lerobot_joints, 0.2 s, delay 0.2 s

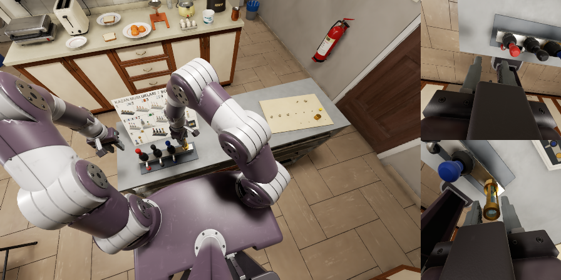R joints -31 40 18 97 0 25 -27, 404 17 1001, 0 0 -100, 84 -54 0, 37. L joints 19 21 21 109 0 30 -19, 395 305 1081, 0 0 -100, 1 -100 0, 33. Torso joints 856. Base. Camera 4 -16 1713, 45 -13 -89, -27 -96 0
{"right_j1.pos": -30.8, "right_j2.pos": 39.6, "right_j3.pos": 18.5, "right_j4.pos": 97.2, "right_j5.pos": 0.2, "right_j6.pos": 24.8, "right_j7.pos": -27.0, "right_grip.pos": 40, "left_j1.pos": 19.2, "left_j2.pos": 21.0, "left_j3.pos": 20.5, "left_j4.pos": 108.8, "left_j5.pos": 0.4, "left_j6.pos": 29.6, "left_j7.pos": -19.2, "left_grip.pos": 36, "t1.pos": 856.4, "forward.pos": 0.0, "left.pos": 0.0, "turn_left.pos": 0.0}

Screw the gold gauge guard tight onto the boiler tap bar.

{"right_j1.pos": -30.6, "right_j2.pos": 39.1, "right_j3.pos": 19.1, "right_j4.pos": 96.9, "right_j5.pos": 0.7, "right_j6.pos": 24.8, "right_j7.pos": -75.0, "right_grip.pos": 40, "left_j1.pos": 19.2, "left_j2.pos": 21.0, "left_j3.pos": 20.5, "left_j4.pos": 108.9, "left_j5.pos": 0.4, "left_j6.pos": 29.5, "left_j7.pos": -19.2, "left_grip.pos": 36, "t1.pos": 856.4, "forward.pos": 0.0, "left.pos": 0.1, "turn_left.pos": 0.0}
